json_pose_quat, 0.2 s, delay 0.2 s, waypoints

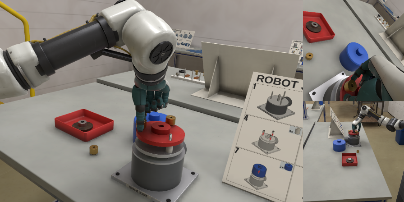R 495 -588 152, 0 0 -100, 86 51 0, 18, tips 15 23 124, 15 70 125, 7 43 74, -10 40 66, -22 39 59. Base. Camera 80 -902 387, 77 54 -33, 60 -80 8
{"arm": {"position": [0.495, -0.588, 0.152], "rotation": [0.003, -0.495, -0.869, -0.001], "gripper": 0.018, "thumb": [0.015, 0.023, 0.124], "index": [0.015, 0.070, 0.125], "middle": [0.007, 0.043, 0.074], "ring": [-0.010, 0.040, 0.066], "little": [-0.022, 0.039, 0.059]}, "base": [0.000, 0.000, 0.000]}

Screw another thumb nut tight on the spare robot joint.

{"arm": {"position": [0.496, -0.589, 0.152], "rotation": [0.000, -0.375, -0.927, -0.001], "gripper": 0.017, "thumb": [0.016, 0.023, 0.124], "little": [-0.021, 0.040, 0.059]}}
